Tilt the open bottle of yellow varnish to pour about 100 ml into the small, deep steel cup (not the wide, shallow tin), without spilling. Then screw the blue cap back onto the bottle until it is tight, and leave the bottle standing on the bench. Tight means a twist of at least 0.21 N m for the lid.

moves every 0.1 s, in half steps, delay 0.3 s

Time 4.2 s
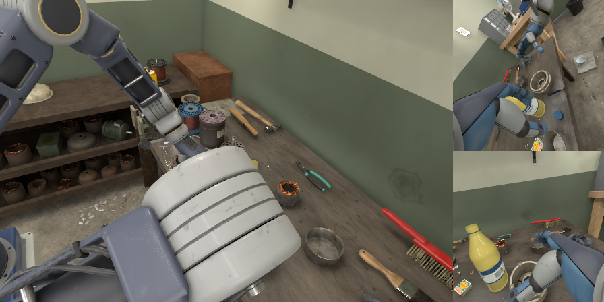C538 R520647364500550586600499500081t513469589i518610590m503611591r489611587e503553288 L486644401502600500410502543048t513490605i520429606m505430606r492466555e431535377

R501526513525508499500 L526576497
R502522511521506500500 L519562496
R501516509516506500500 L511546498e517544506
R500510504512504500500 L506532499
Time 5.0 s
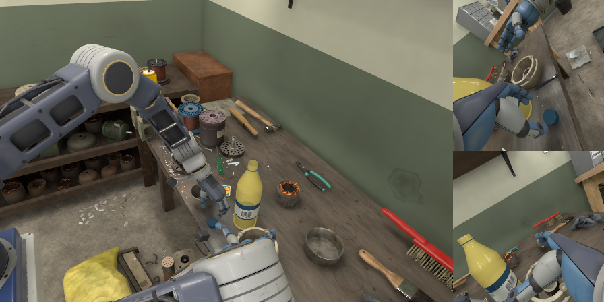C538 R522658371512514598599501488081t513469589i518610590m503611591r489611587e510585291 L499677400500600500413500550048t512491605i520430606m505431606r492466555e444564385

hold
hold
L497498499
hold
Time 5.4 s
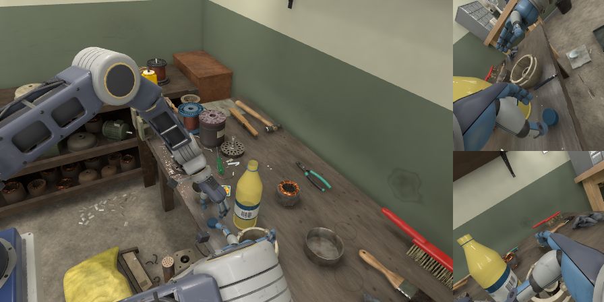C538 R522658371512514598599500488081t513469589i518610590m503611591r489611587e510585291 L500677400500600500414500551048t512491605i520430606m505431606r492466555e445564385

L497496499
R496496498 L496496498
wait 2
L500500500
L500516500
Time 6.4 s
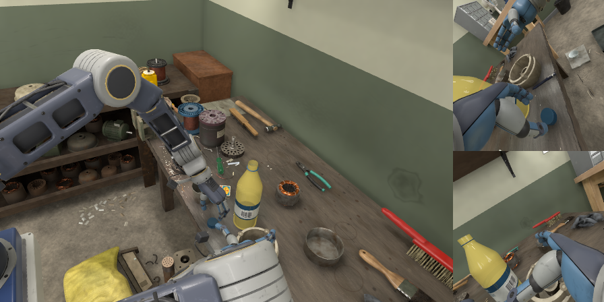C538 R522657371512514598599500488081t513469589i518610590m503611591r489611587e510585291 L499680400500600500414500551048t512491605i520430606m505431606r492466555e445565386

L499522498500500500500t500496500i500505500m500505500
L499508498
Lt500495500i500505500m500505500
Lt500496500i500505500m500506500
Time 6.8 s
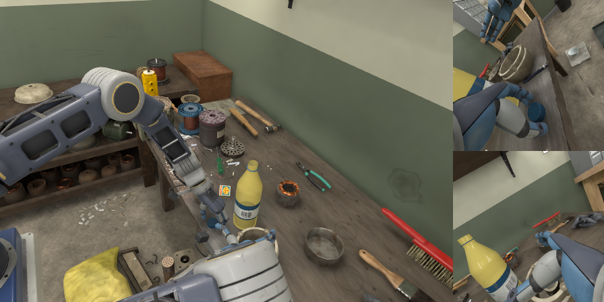C538 R522657371512514598599500488081t513469589i518610590m503611591r489611587e510585291 L499690401501600500413501550048t512491605i520430606m505431606r492466555e445575389

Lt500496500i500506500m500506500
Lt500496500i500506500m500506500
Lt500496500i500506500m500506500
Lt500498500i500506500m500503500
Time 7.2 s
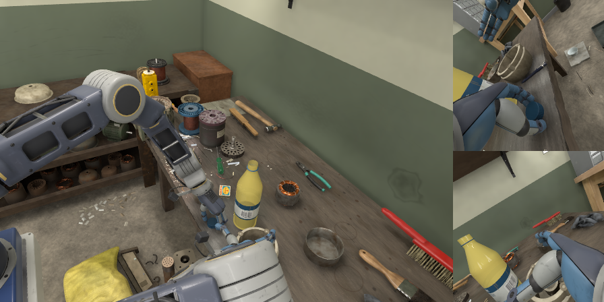C538 R522657371512514598599500488081t513469589i518610590m503611591r489611587e510585291 L499691401500600500414500550034t513485605i520438606m505439606r492466555e445576389

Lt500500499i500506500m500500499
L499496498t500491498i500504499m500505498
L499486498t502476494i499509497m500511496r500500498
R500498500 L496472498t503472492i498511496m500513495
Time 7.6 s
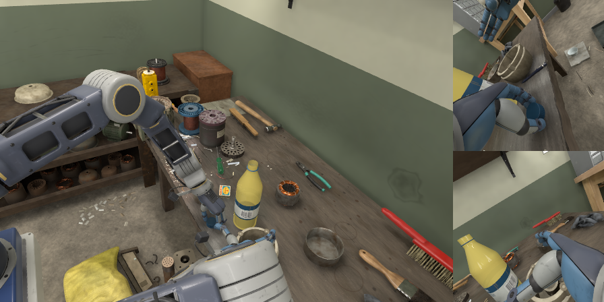C538 R522657371512514598599500488081t513469589i518610590m503611591r489611587e510585291 L499691401500600500414500550029t513485605i520444606m505442606r492466555e445576389

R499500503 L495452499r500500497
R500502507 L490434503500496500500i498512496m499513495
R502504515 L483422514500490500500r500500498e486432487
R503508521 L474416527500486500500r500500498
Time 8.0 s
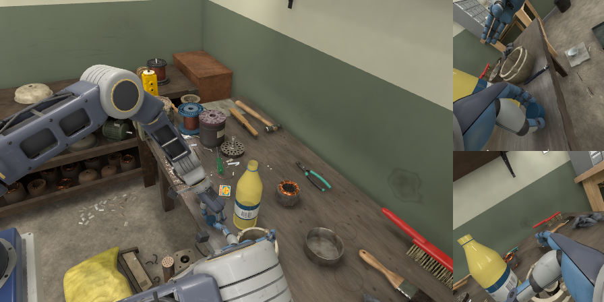C538 R522658371512514598599500488081t513469589i518610590m503611591r489611587e510585291 L499687400500600500414500550026t513482604i520444605m506443605r492466554e444574388

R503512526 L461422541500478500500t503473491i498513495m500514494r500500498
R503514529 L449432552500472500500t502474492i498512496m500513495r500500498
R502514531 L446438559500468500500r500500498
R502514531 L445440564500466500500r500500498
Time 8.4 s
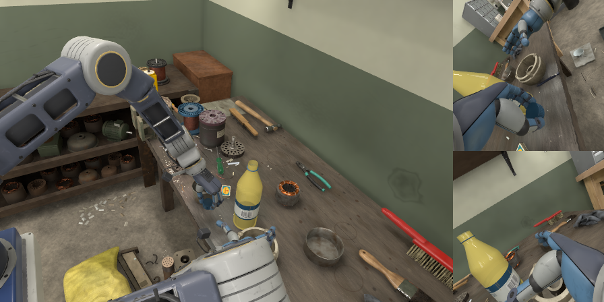C538 R522659375512514598599500488081t513469589i518610590m503611591r489611587e509586293 L495670405500600500410500543026t513482604i520444605m505443605r492466551e441559386

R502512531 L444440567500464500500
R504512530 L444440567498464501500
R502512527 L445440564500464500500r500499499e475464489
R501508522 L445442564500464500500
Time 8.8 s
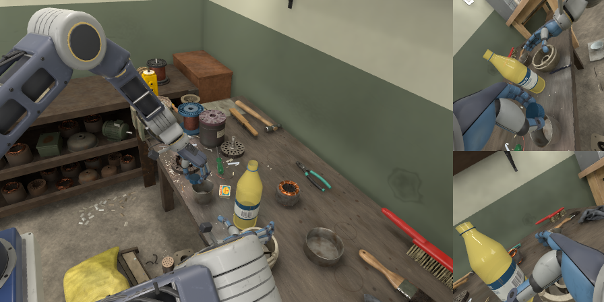C538 R523663383512514598599500488081t513469589i518610590m503611591r489611587e507592298 L482655420500600500401500515026t513482604i520444605m505443605r492466548e428545386

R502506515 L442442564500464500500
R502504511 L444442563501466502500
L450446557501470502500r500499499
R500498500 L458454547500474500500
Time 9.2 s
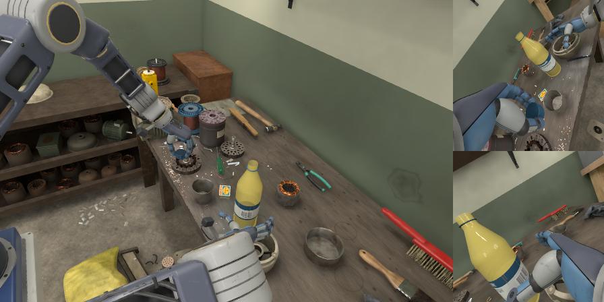C538 R524666388512514598599500488081t513469589i518610590m503611591r489611587e505595301 L469643435500600500401500488026t513482604i520444605m505443605r492465548e422537383

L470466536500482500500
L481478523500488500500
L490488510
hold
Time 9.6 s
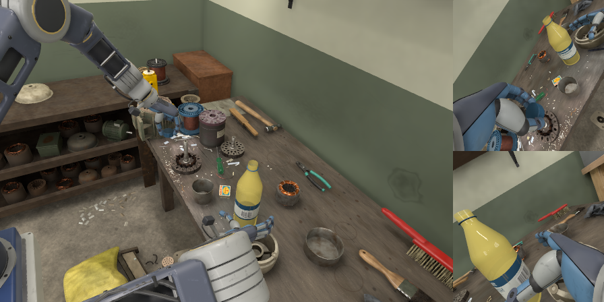C538 R524666389512514598599500488081t513469589i518610590m503611591r489611587e505595302 L461634445500600500405500470026t513482604i520444605m505443605r492464547e419534382

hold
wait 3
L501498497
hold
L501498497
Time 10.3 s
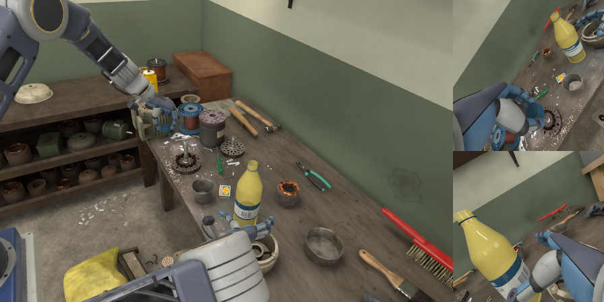C538 R524666389512514598599500488081t513469589i518610590m503611591r489611587e505595302 L459632447499600500406499466026t513482604i520444605m505443605r492464547e418533381

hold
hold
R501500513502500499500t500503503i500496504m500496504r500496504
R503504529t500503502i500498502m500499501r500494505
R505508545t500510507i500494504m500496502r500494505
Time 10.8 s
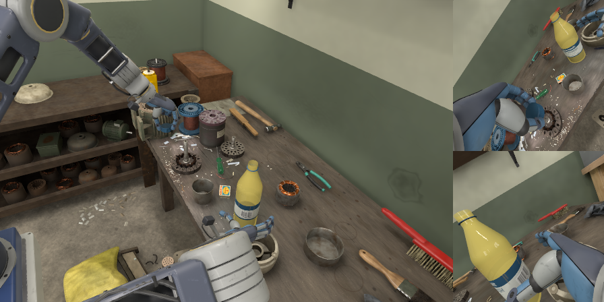C538 R524666389512514598599500488081t513469589i518610590m503611591r489611587e505595302 L460632447499600500406499466026t513482604i520444605m505443605r492464547e418533381

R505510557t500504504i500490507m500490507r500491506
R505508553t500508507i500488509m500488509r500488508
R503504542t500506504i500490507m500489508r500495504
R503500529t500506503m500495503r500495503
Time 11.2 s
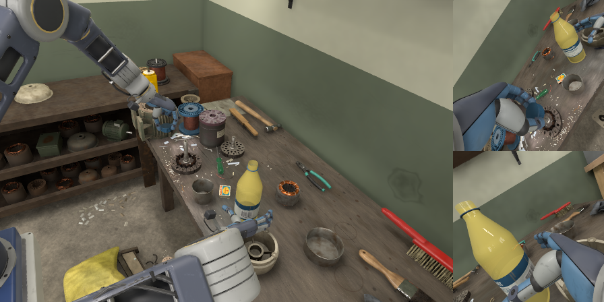C538 R525668397512513598599500488081t513475594i518605593m503607593r489605593e502598305 L460632447499600500406499466026t513482604i520444605m505443605r492464547e418533381

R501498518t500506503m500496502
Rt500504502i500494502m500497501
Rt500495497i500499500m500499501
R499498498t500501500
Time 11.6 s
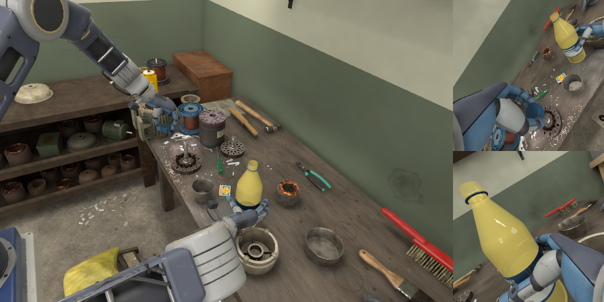C538 R526669406512513598599500488081t513483600i518594602m503595602r489596599e497603311 L460632447499600500406499466026t513482604i520444605m505443605r492464547e418533381

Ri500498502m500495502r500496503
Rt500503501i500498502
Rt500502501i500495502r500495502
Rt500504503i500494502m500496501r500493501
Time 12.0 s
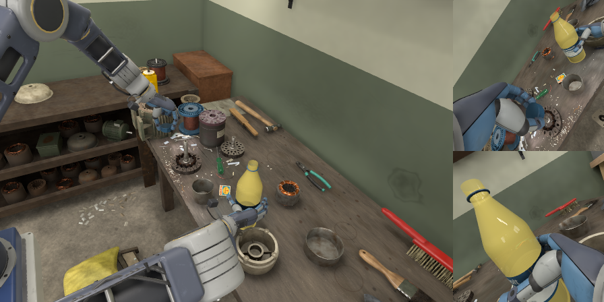C538 R526669406512513598599500488081t513483600i518592602m503594603r489595599e497603311 L459632447499600500406499466026t513482604i520444605m505443605r492464547e418533381

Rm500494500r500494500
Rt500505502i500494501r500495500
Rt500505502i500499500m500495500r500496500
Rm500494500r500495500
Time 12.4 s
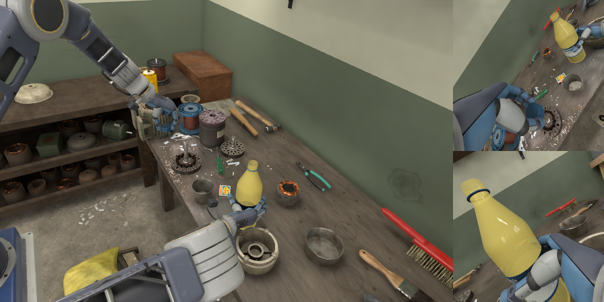C538 R526669406512513598599500488081t513488602i518586605m503586605r490586602e497603312 L459632447499600500406499466026t513482604i520444605m505443605r492464547e418533381

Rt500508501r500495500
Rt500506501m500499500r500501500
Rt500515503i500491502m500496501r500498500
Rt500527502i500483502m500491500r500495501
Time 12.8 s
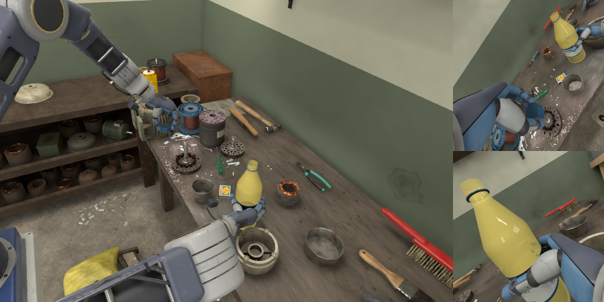C538 R526669406512513598599500488079t513492604i518585605m503581605r490582602e497603311 L459632447499600500406499466026t513482604i520444605m505443605r492464547e418533381

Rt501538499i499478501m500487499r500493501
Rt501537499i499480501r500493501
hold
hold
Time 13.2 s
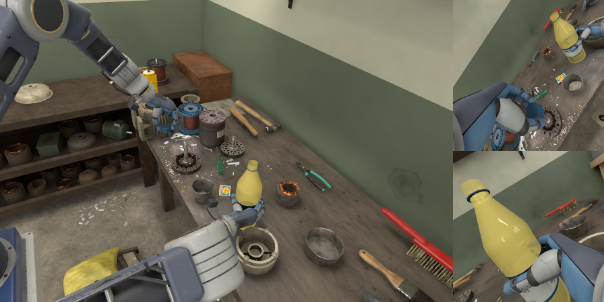C538 R526669406512513598599500488070t513497605i518581606m503580605r489581602e497603312 L459632447499600500406499466026t513482604i520444605m505443605r492464547e418533381

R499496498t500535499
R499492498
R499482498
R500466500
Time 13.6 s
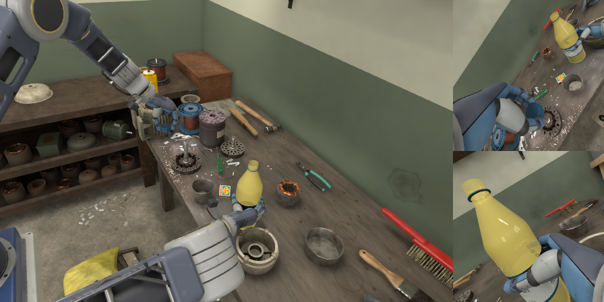C538 R526669406512513598599500488070t513498605i517581606m503580605r489581602e497603312 L460632447499600500406499466026t513482604i520444605m505443605r492464547e418533381

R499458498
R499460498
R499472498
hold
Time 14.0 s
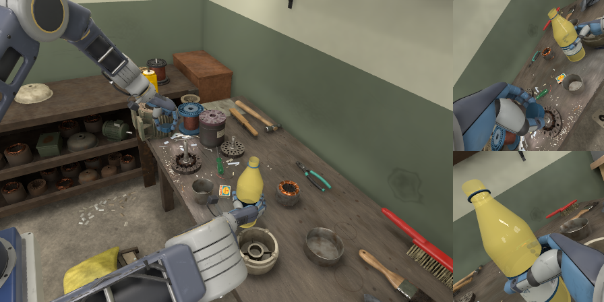C538 R526664406512513598599500488070t513498605i517581606m503580605r489581602e498600311 L460632447499600500406499466026t513482604i520444605m505443605r492464547e418533381

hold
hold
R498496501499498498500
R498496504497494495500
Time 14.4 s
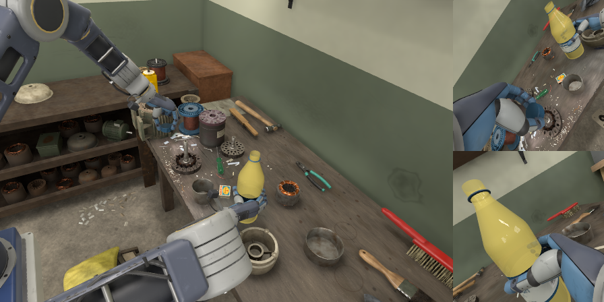C538 R526660406512513598599500488070t513498605i517581606m503580605r489581602e499595310 L460632447499600500406499466026t513482604i520444605m505443605r492464547e418533381

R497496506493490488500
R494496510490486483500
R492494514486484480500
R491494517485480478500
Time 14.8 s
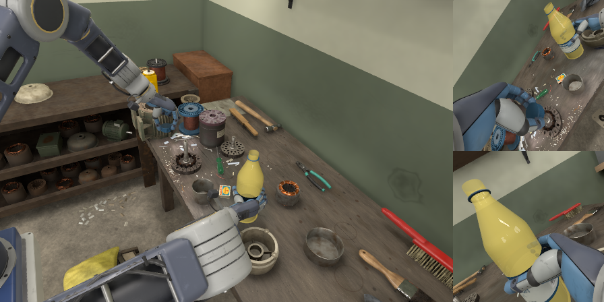C538 R526660407509516598600495492070t513498605i517581606m503580605r489581602e499595311 L460632447499600500406499466026t513482604i520444605m505443605r492464547e418533381

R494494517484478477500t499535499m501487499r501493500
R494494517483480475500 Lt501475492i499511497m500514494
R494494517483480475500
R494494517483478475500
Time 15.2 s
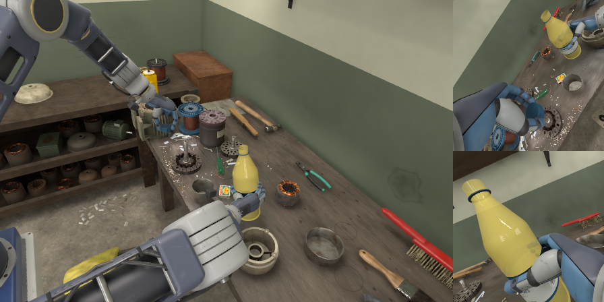C538 R524660410499524597598481506070t513498605i517581606m503580605r489581602e498593312 L460632447499600500406499466026t513482604i520444605m505443605r492464547e418533381

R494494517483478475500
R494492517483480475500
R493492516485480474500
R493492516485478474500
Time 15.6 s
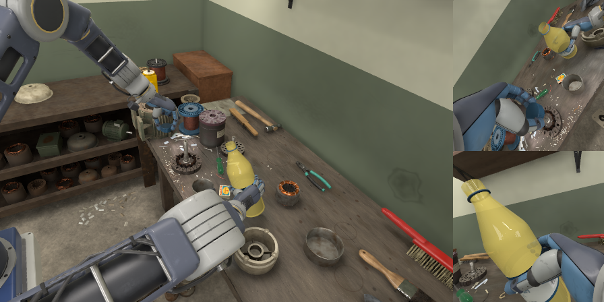C538 R523660415489537592590465525070t512498605i517581606m503580605r489581602e496590315 L460632447499600500406499466026t512482604i520444605m506443605r492464547e418533381

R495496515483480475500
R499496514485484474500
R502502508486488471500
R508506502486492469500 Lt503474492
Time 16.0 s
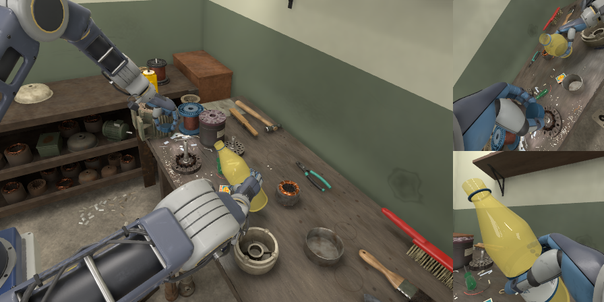C538 R521660418484551585577453543070t512498605i517581606m503580605r489581602e494588317 L460632447499600500406499466026t512482604i520444605m506443605r492464547e418533381

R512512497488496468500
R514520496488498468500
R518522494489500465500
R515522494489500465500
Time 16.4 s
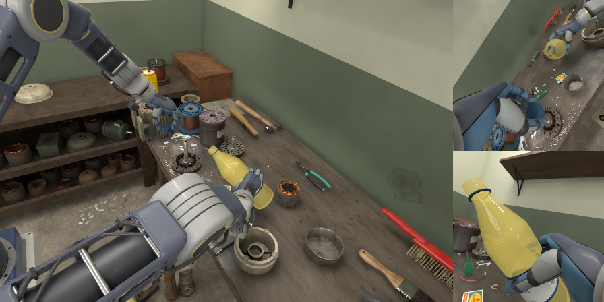C538 R523663420491564577560442555070t512498605i517581606m503580605r489581602e491588321 L460632447499600500406499466026t512482604i520444605m506443605r492464547e418533381

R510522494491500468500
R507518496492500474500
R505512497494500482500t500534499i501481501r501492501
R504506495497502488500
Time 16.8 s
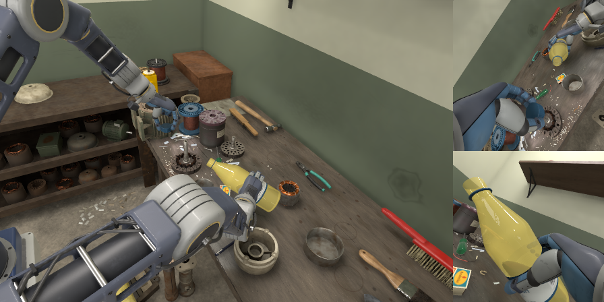C538 R527668419506569572545434560070t512498605i517581606m503580605r489581602e489591323 L460632447499600500406499466026t512482604i520444605m506443605r492464547e418533381

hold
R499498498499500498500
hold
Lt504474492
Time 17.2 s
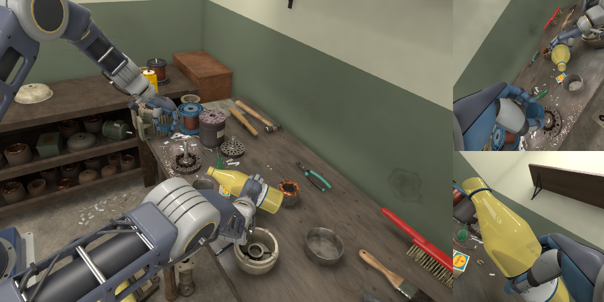C538 R528671418515570569538431562070t513497605i518580606m503579605r490581603e487594324 L460632447499600500406499466026t512482604i520444605m506443605r492464547e418533381

hold
hold
R498498497497502490500
R500502496493504483500
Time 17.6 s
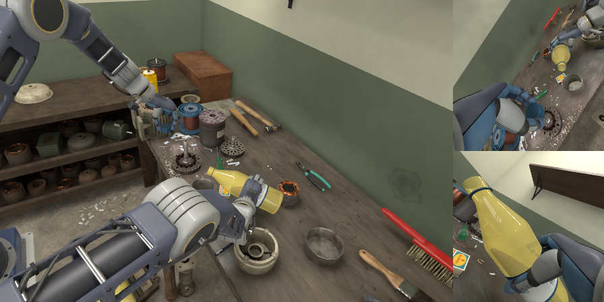C538 R528671418515571569538431562070t513497605i518580606m504579605r490580603e487594324 L460632447499600500406499466026t514482604i520444605m506443605r492464547e418533381

R499508498492502479500
R501512497494500478500
R501508497493500476500
R497498499493500476500t498534499i500483501r500494500
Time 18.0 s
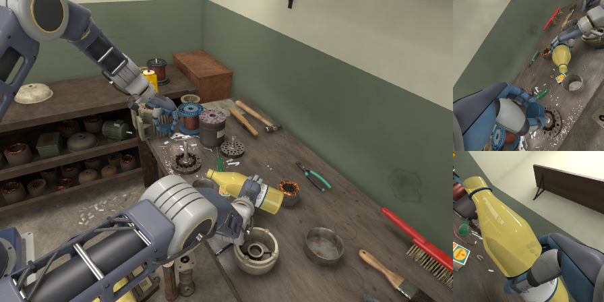C538 R529672418523571566532430564070t513497605i518580606m504579605r490580603e485594326 L460632447499600500406499466026t514482605i520444605m506443605r492464547e418533381

R497484499492502479500t501538497i499480500m500488499r500496500
R496476498493502481500
R495476499495500484500
R497482499496500489500
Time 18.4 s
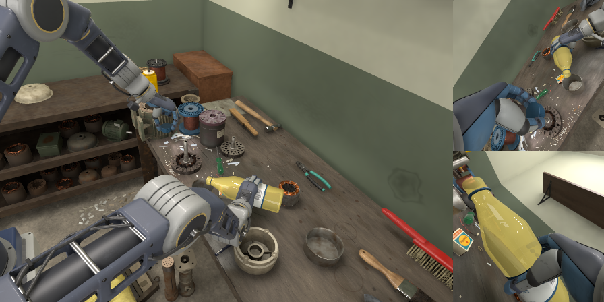C538 R529673418535570562520429568069t513498605i518580606m504579605r490581602e482594328 L460632447499600500406499466026t514482605i520444605m506443605r492464547e418533381

R497488499499500494500t501538496i500479500m500487499r500495500
hold
hold
Lt501474492m498514494
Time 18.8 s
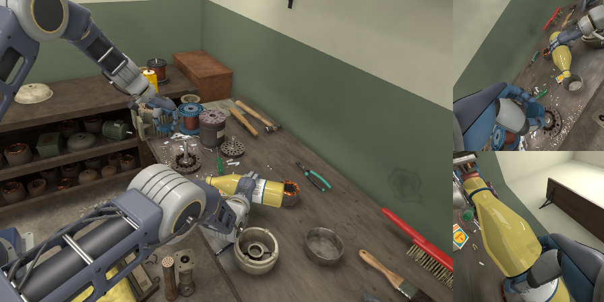C538 R529669418541568560514430570068t514498605i517579605m503579605r489581602e481591329 L460632447499600500406499466026t514482605i520444605m506443605r492464547e418533381

hold
hold
hold
R498494501
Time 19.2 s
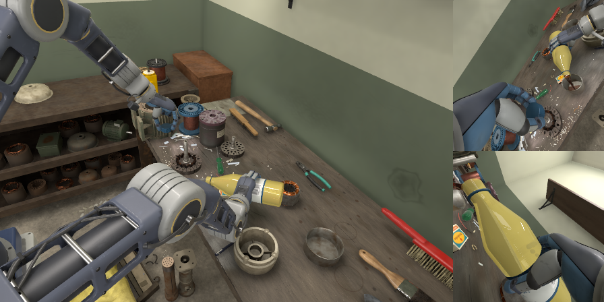C538 R529669418541568561514430570068t514498605i517579605m503579605r489580602e481591329 L459632447499600500406499466026t514482605i520444605m505444605r492464547e418533381

hold
R497494499499500498500
hold
hold
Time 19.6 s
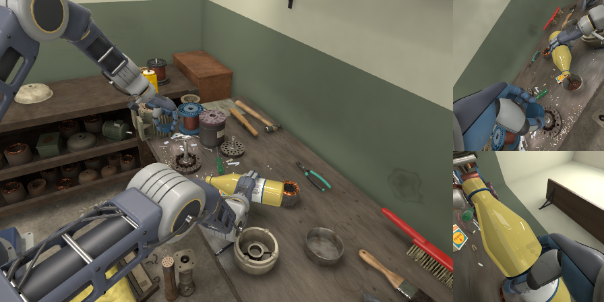C538 R529669418541568561514430570068t514498605i517579605m503579605r489580602e481591329 L460632447499600500406499466025t514482605i520444605m504444605r492464547e418533381

Lt500475492m501513495
hold
hold
hold
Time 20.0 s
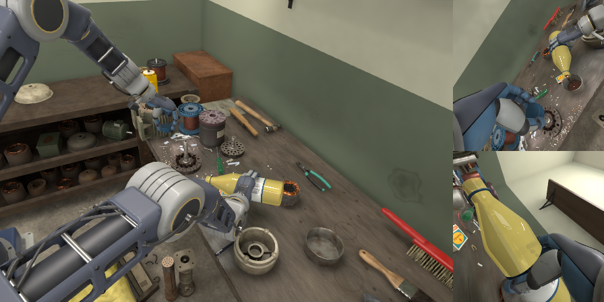C538 R529669418542568560513430570068t514498605i517579605m503579605r489580602e480590330 L460632447499600500406499466025t514482604i520444605m504444605r492464547e418533381

hold
R498494497
hold
hold
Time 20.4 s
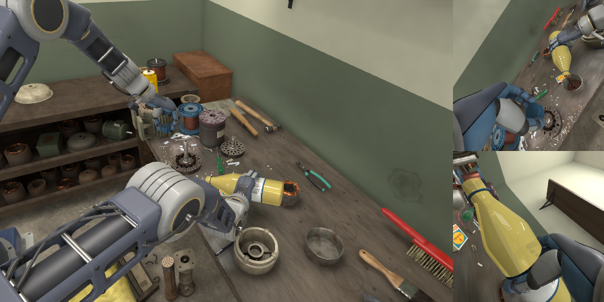C538 R529669418542568560513430570068t514498605i517579605m503579605r489580602e480590330 L460632447499600500406499466026t513482604i520444605m505443605r492464547e418533381

hold
hold
hold
R500496500502500499500
